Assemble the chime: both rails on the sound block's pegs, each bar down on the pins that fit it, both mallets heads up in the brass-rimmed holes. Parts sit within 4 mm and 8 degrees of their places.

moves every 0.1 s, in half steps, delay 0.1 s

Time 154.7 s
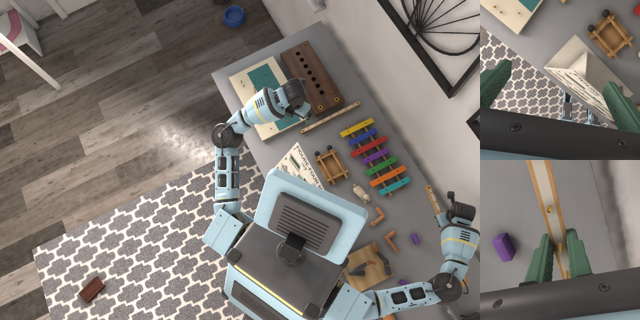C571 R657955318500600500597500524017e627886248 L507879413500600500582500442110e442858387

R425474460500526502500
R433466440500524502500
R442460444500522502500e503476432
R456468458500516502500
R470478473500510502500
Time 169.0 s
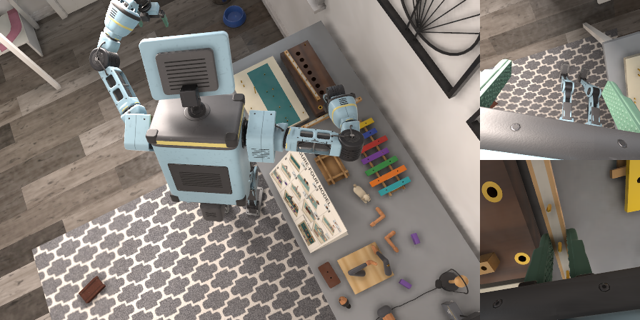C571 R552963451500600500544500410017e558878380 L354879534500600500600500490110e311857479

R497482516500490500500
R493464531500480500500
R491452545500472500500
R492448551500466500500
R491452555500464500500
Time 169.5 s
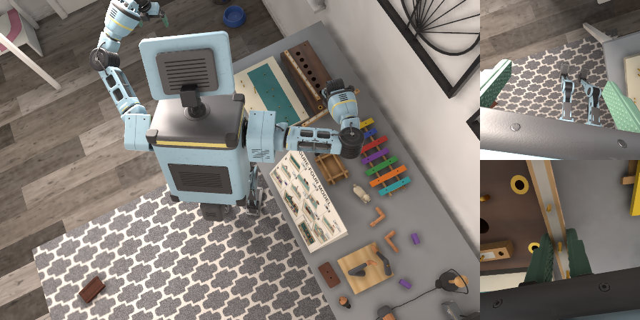C571 R551957457500600500555500417017e559878383 L354879534500600500600500490110e311857479

R489462555500464500500
R489472555500464500500
R489480553500464500500
R491486555500462500500
R491492555500462500500
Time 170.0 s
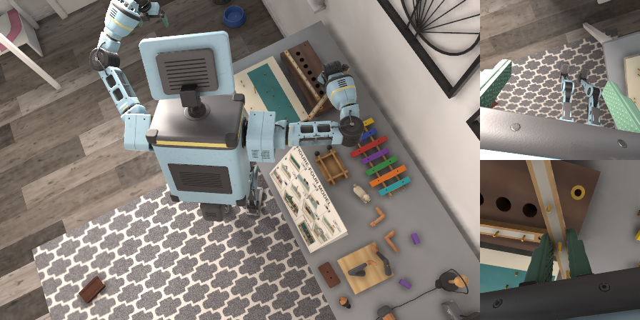C571 R548947472500600500581500441017e560880396 L354879534500600500600500490110e311857479

R489496555502464500500e495498554
R489498555502464498500e493494554
R489500555500464498500
R489504553500464500500
R489502555500464500500
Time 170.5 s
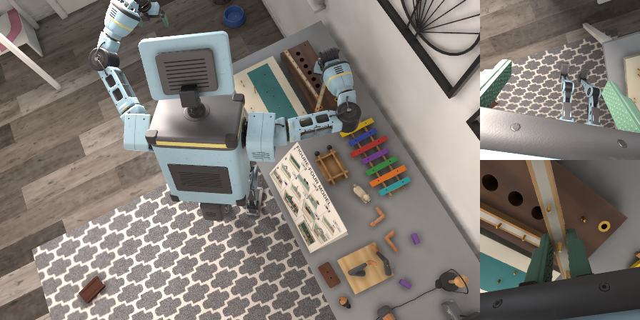C571 R546946487500600500596500473017e558880412 L354879534500600500600500490110e311857479

R487504555500464500500
R487506555500464500500
R487506555502464500500
R487510555502462500500
R489514553500464500500e477502553
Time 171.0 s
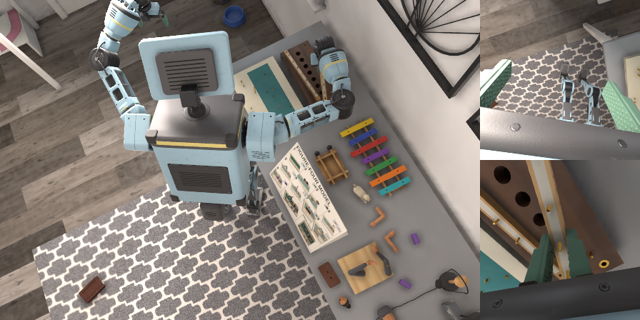C571 R542947502500600500600500508017e554882426 L354879534500600500600500490110e311857479

R490524551500466498500e475504553
R490534549502468498500
R493540529502480500500
R498540510500494500500
R502524500
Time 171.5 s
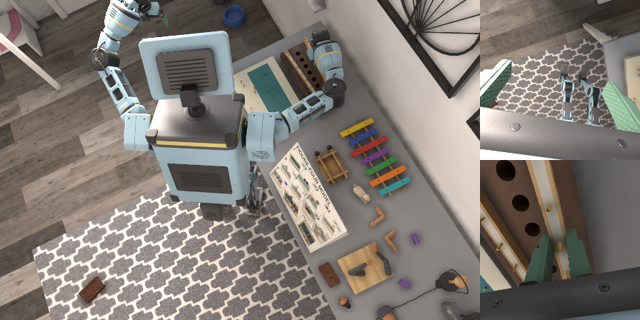C571 R540955515500600500593500537017e547885439 L354879534500600500600500490110e311857479

R500508500
hold
hold
R500502498
R500506498
R502510498
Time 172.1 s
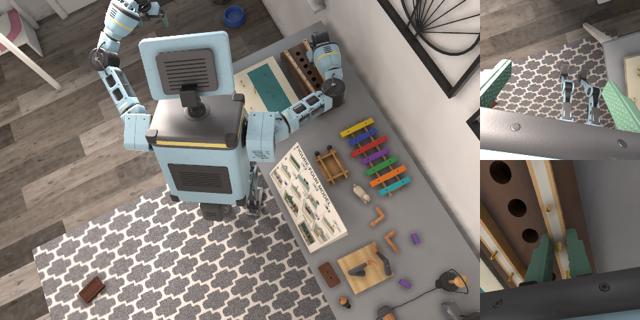C571 R540959515500600500593500537017e547886440 L354879534500600500600500490110e311857479

R500512500
R500516500
R500518500
R500516500
R500512500
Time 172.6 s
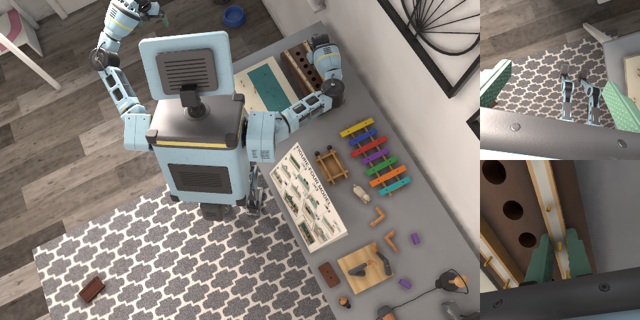C571 R540963514500600500593500537017e546888440 L354879534500600500600500490110e311857479

R500508500
hold
hold
R500502498500498500515
R500502498500498500513
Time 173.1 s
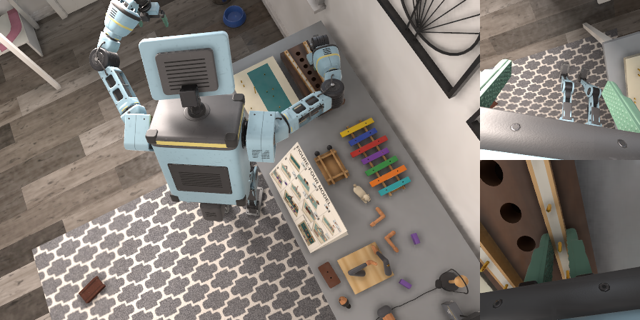C571 R540964515500600500593500537017e546889441 L354879534500600500600500490110e311857479

hold
hold
R500488502
R500468502
R508452489500506500500
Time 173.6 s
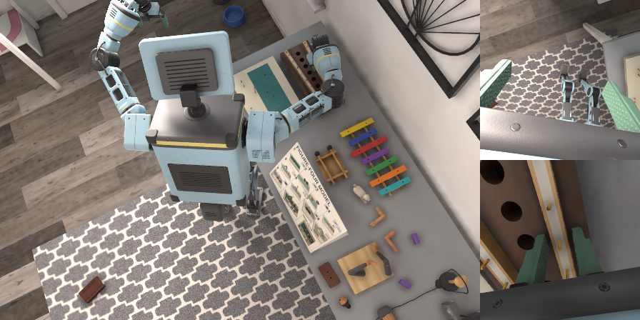C571 R540963515500600500593500537030e546888440 L354879534500600500600500490110e311857479

R522448465500516500500
R534460443500524500500
R544480426500530502500
R548496417500534502500
R548502415498536500500
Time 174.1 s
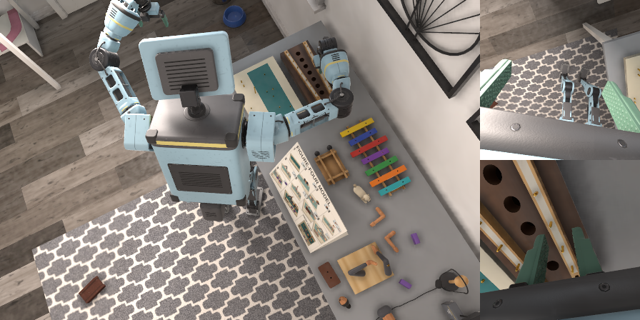C571 R548953501500600500598500518030e553884428 L354879534500600500600500490110e311857479

R548500417498536500500
R550500417500536500500
R550500417500536500503
R550500417500534500500
R550498419500534500507
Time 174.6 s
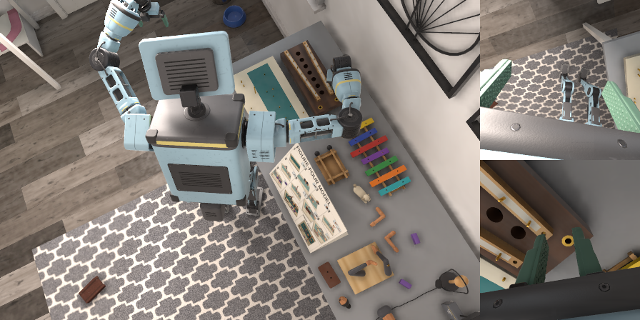C571 R562953478500600500599500484033e559881404 L354879534500600500600500490110e311857479

R548498417500536502500
R548500417500536502504
R550502417498536500500e493496430
R550506417498536500500e490498434
R550508417500534500500e488496437
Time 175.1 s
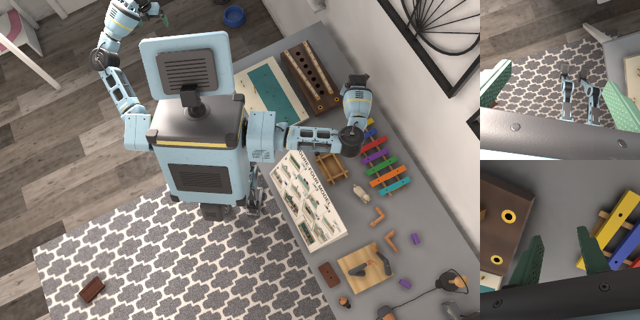C571 R575953455500600500587500451041e559878384 L354879534500600500600500490110e311857479

R550510417500534500503e487490443
R548520415498536500500e486494449
R548518417500536500500e485496453
R548522417500534500500e484496459
R548522417500534500500e485496465
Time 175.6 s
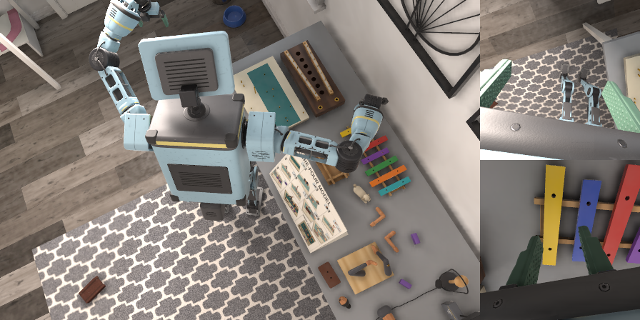C571 R589957432500600500566500425044e555877368 L354879534500600500600500490110e311857479

R547518421500534500500e487498469
R541516434500530498500e490500476
R530514450498522498500
R517508470498512500500
hold
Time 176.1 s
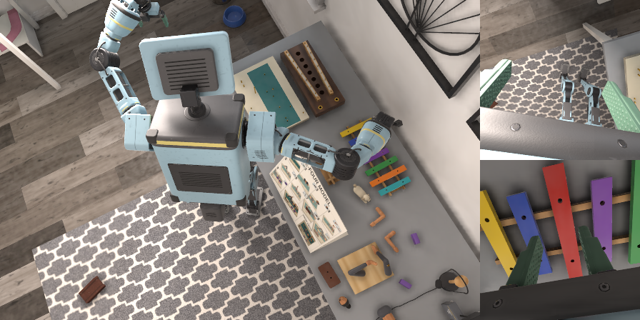C571 R599962414500600500544500410044e552877361 L354879534500600500600500490110e311857479

hold
R500500500500500500500
hold
R494510497
R483524491
R480538489
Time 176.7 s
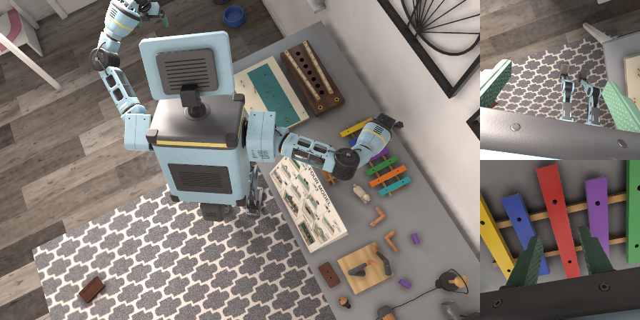C571 R599963413500600500544500410044e551877361 L354879534500600500600500490110e311857479

R481546491
R486546496
R494538497e503512507
R500524498
R502510500
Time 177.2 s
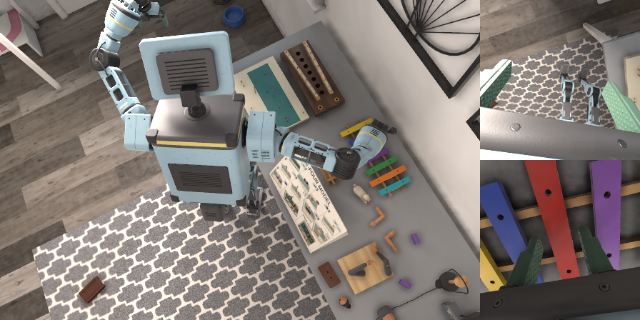C571 R595974411500600500544500410044e552878362 L354879534500600500600500490110e311857479

R500502502
hold
hold
R500500500500500500473
hold
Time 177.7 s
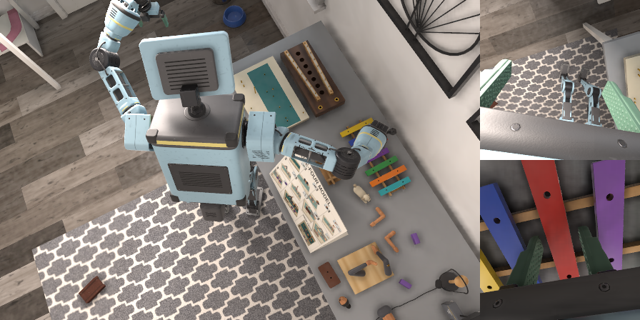C571 R595975411500600500544500410044e552879362 L354879534500600500600500490110e311857479

hold
hold
R500496500
R500478500
R500460498
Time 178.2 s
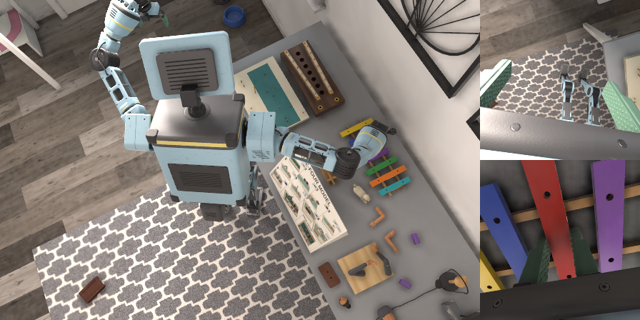C571 R595975411500600500544500410025e552878362 L354879534500600500600500490110e311857479

R500454498
R500458500
R500476502
R500492500
hold
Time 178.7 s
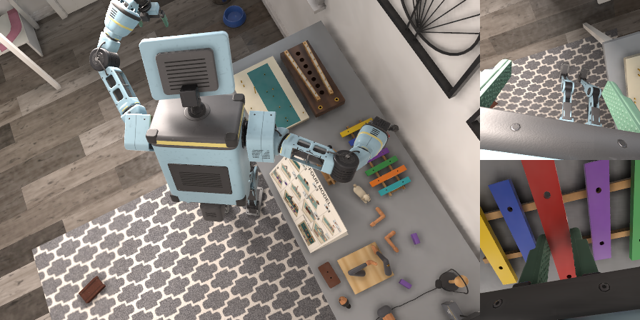C571 R595965411500600500544500410025e550875359 L354879534500600500600500490110e311857479

hold
R487494518e500504498
R475488541
R463480563
R453474577500500500500
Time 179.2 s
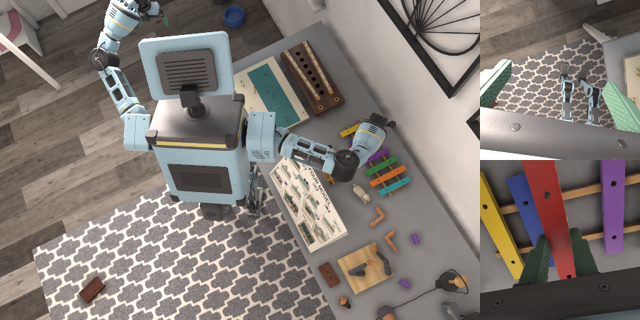C571 R591964417500600500543500410025e551876359 L354879534500600500600500490110e311856479

R447466589e513504531
R443466590e516508539
R445468592e517508545
R445470590
R445472590
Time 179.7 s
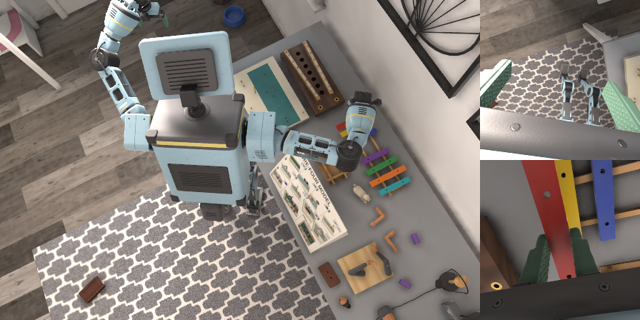C571 R577955441500600500543500410025e555876369 L354879534500600500600500490110e311857479

R445476592
R442484594
R440490594
R442494594
R442498594
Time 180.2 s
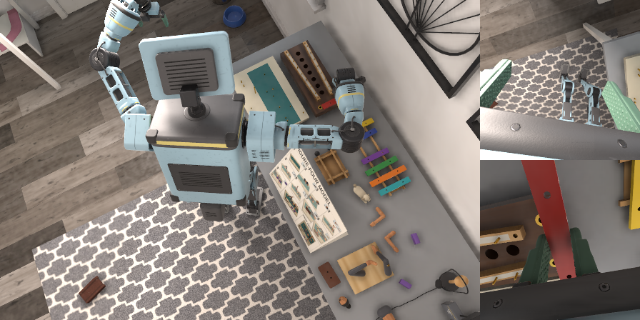C571 R561950466500600500543500410025e559879389 L354879534500600500600500490110e311857479

R440500594
R440500594500502500500
R442498594e484506597
R442500596e476502597
R442498596
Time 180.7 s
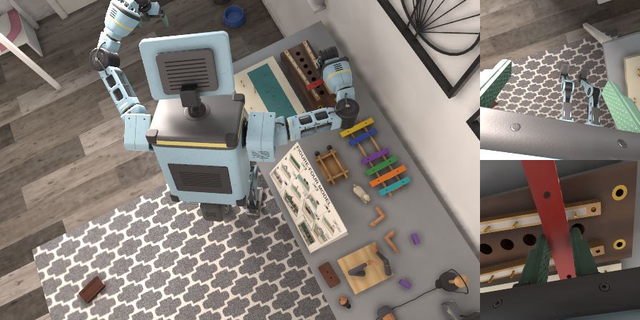C571 R545951493500600499543500409025e557882415 L354879534500600500600500490110e311857479

R443498592
R443502592
R440498596
R440498596
R444500594
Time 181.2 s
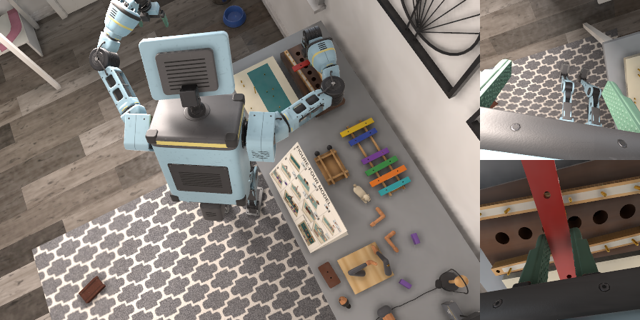C571 R529950519500600499543499410025e546885442 L354879534500600500600500490110e311857479

R447504589
R451508579
R467520551
R486530522
R499524506
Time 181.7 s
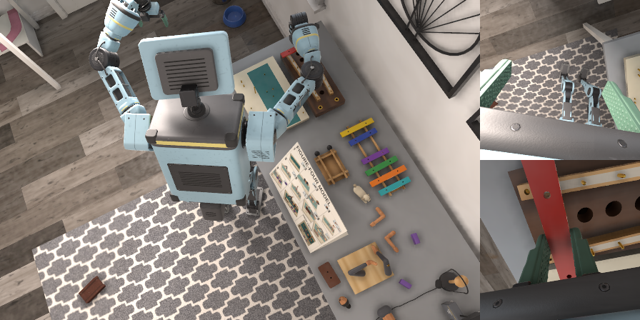C571 R517954538500600499543499410025e527887462 L354879534500600500600500490110e311857479

hold
hold
hold
R500502500
R500506500
R500510500
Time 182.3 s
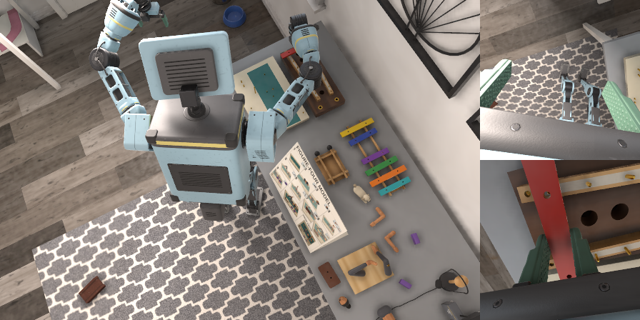C571 R517956539500600500543500410025e525889463 L354879534500600500600500490110e311857479

R500512500
R500514500
R500516500
R500516500
R502514500
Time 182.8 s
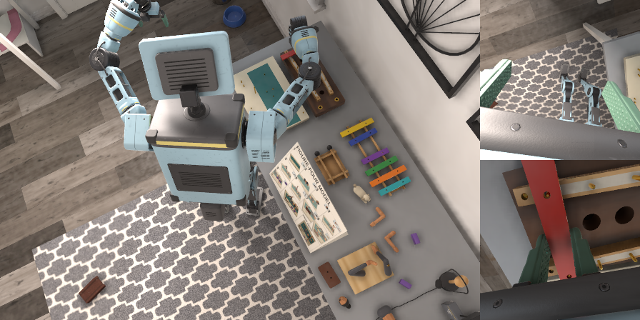C571 R517960539500600500543500410025e524891463 L354879534500600500600500490110e311857479

R502508500
hold
hold
R500502500500500500515
R500502500500500500507
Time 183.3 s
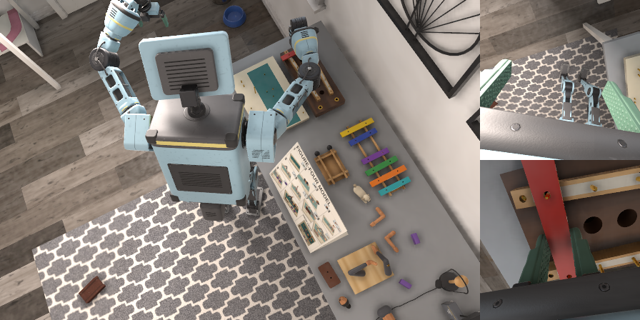C571 R517962539500600500543500410026e524892463 L354879534500600500600500490110e311857479

hold
hold
R500488500
R500466500
R508452487e529468484
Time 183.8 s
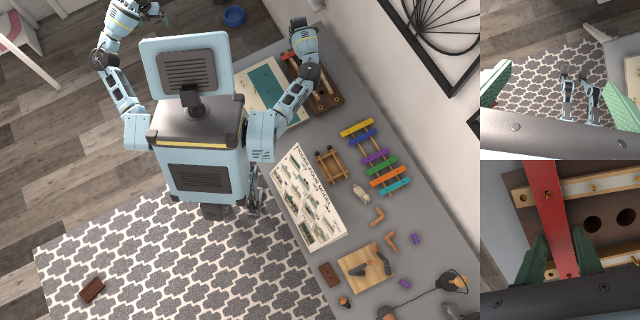C571 R517960539500600500543500410032e524892463 L354879534500600500600500490110e311857479

R522450461
R539462435
R552480419
R557496410
R558500406
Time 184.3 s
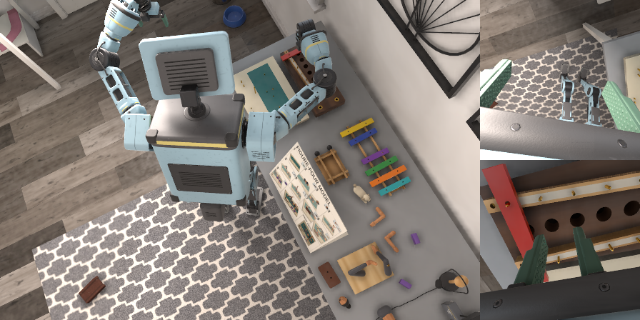C571 R526950524500600500543500410032e539885451 L354879534500600500600500490110e311857479

R558500406
R558500406
R558500406
R558500406
R558500406
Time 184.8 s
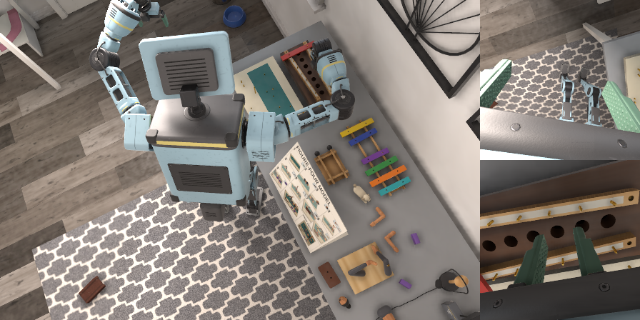C571 R542950498500600500543500410032e554883425 L354879534500600500600500490110e311857479

R558500406
R558500406500500500505
R560502406
R559502408
R557500408
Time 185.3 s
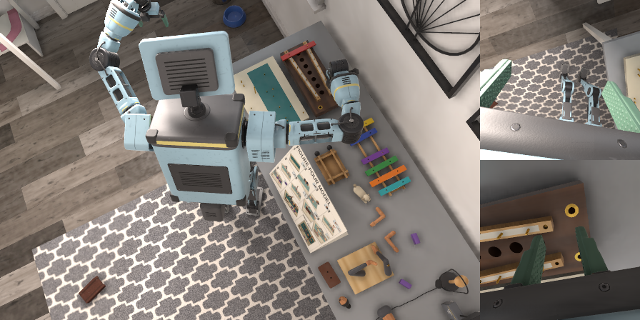C571 R558951472500600501543500410037e560880398 L354879534500600500600500490110e311857479

R557500408
R557500408e489492419
R557500408498500500505e484496422
R557502408e481494428
R556506406498500500504
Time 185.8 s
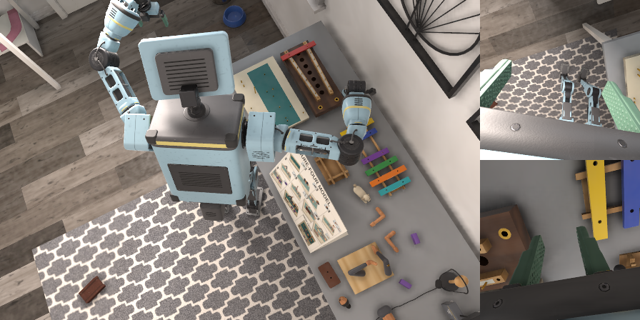C571 R574950446500600500543500410042e557877375 L354879534500600500600500490110e311856479

R556504406500498500500
R558508406
R557512408e477498452
R557516408e480502460
R557520410e483502467
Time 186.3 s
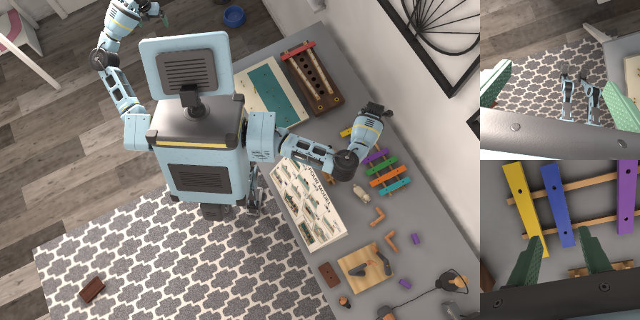C571 R589953420500600500544500410043e551875359 L354879534500600500600500490110e311857479

R557520410e486502473
R557520410e487506480
R557520410e490510484
R557518410e493514491
R557518412e498514498
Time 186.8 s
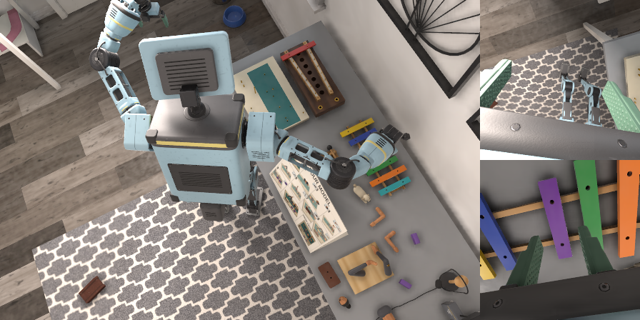C571 R605958396500600500544500410043e547877352 L354879534500600500600500490110e311857479

R553520413e502518502
R544514430e503516505
R531512448e505514509
R519506471
hold
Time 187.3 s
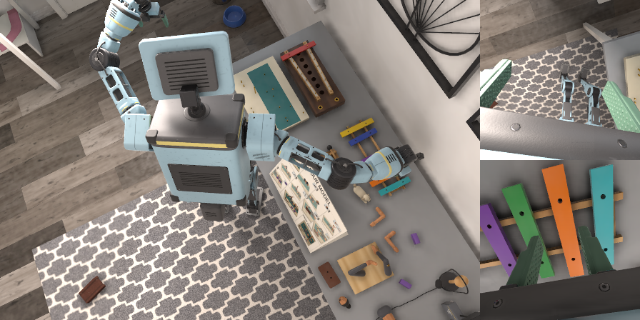C571 R616963376500600500543500410043e547881353 L354879534500600500600500490110e311857479

hold
R500500500
hold
R494508497
R483524491
R478538486
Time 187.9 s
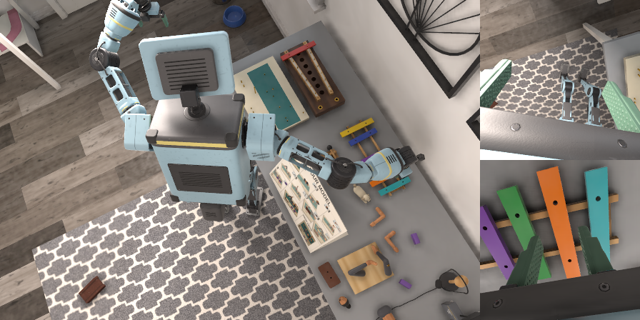C571 R616963376500600500544500410043e547882353 L354879534500600500600500490110e311857479

R482546489
R489544494
R498536500
R502524500
R500510500
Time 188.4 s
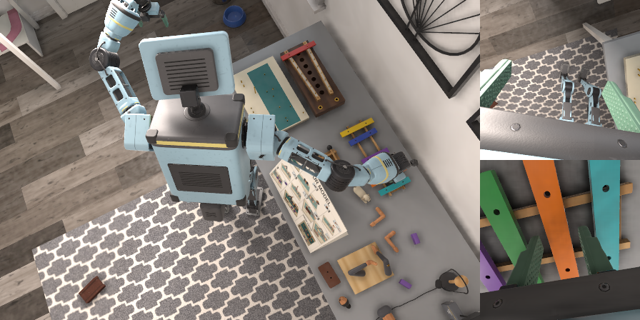C571 R613974373500600500543500410043e547885353 L354879534500600500600500490110e311857479

hold
hold
hold
R500500500500500500473
hold
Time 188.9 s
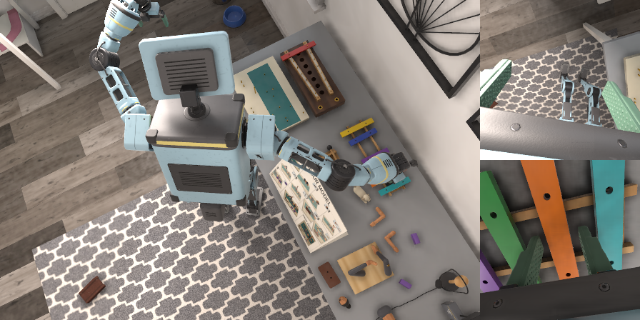C571 R613976373500600500543500410043e547886353 L354879534500600500600500490110e311857479

hold
hold
hold
hold
R500490500e497502493
R500470500
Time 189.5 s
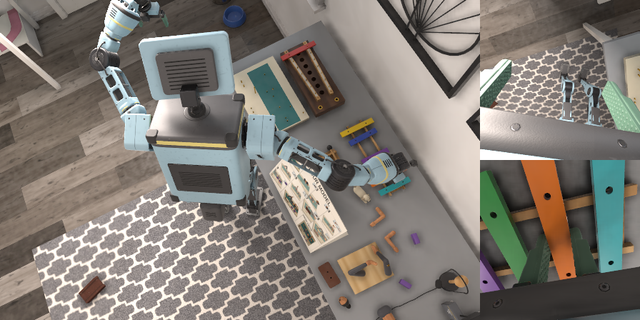C571 R613975373500600500544500410025e547886353 L354879534500600500600500490110e311857479

R500456500
R500454500
R500464502
hold
R500496500
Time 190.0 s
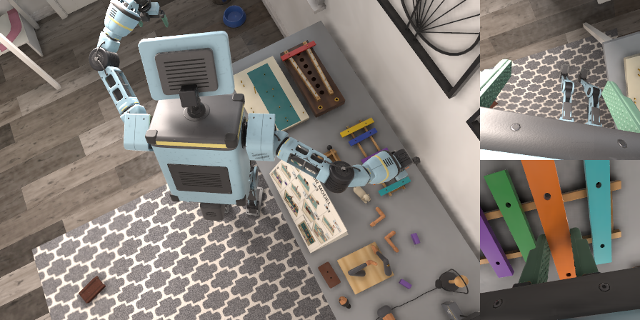C571 R613966374500600500544500410025e545881350 L354879534500600500600500490110e311857479

hold
hold
R489494516
R476490537
R464484559e495484493
R455478576e496484497
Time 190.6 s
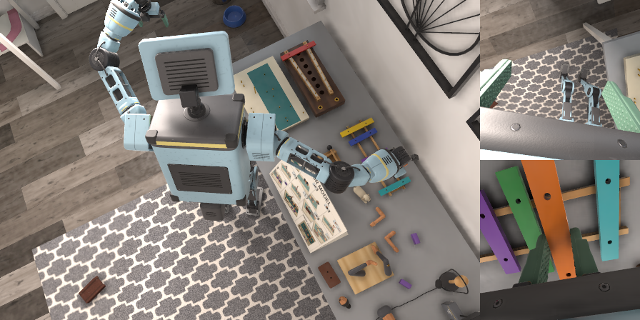C571 R610964377500600500544500410025e545879349 L354879534500600500600500490110e311857479

R449476587e500482502
R447476589e505484507
R447474591e508484511
R445476588e511488518
R445474590e513494522
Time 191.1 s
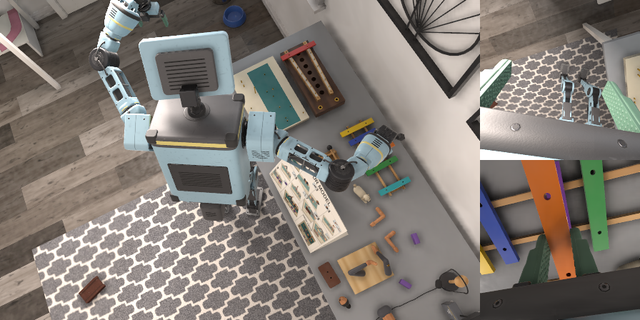C571 R597958400500600500543500410025e545875350 L354879534500600500600500490110e311857479

R447476591e518498529
R447478593e521500536
R447482593e524502542
R447486593e524508551
R447488593e524508554
